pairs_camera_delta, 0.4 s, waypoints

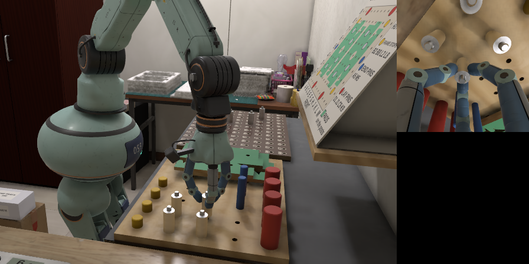R 19 135 736, -4 95 32, -12 -32 94, 15, tips 0 -17 146, 14 8 146, -12 7 145. Base. Camera 1311, 3 -95 -32

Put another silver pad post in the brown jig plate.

position x=+12 y=-40 z=+17 grip=-14 thumb thumb_x=+0 thumb_y=+20 thumb_z=-11 index index_x=-26 index_y=-15 index_z=-18 middle middle_x=+24 middle_y=-13 middle_z=-17
